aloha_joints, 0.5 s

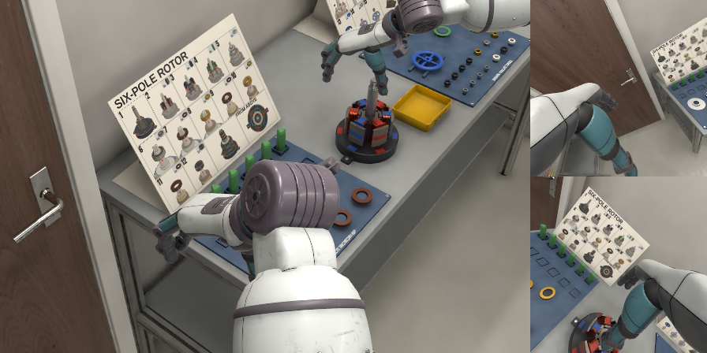R joints 141 71 -114 115 68 -61 44, 711 -379 212, 0 -8 -100, 100 7 0, 113, tips 21 -8 153, 34 124 155, 9 127 155. L joints 123 75 -59 122 -96 95 -135, 585 357 437, 0 0 -100, -100 0 0, 119, tips 21 14 152, 30 -130 154, 6 -130 154. Torso joints 449. Camera 219 851 1242, 36 -60 -72, -86 -51 0
[2.142, 1.303, -1.035, 2.133, -1.675, 1.659, -2.353, 1.00, 0.021, 0.014, 0.152, 0.030, -0.130, 0.154, 0.006, -0.130, 0.154, 2.468, 1.244, -1.996, 1.999, 1.196, -1.065, 0.769, 0.95, 0.021, -0.008, 0.153, 0.034, 0.124, 0.155, 0.009, 0.127, 0.155, 0.449]

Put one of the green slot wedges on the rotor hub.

[2.140, 1.303, -1.036, 2.132, -1.676, 1.658, -2.354, 1.00, 0.021, 0.013, 0.152, 0.030, -0.130, 0.154, 0.006, -0.130, 0.154, 2.327, 1.107, -1.921, 1.682, 1.819, -0.873, -0.285, 0.73, 0.021, 0.003, 0.153, 0.034, 0.112, 0.155, 0.009, 0.107, 0.155, 0.449]
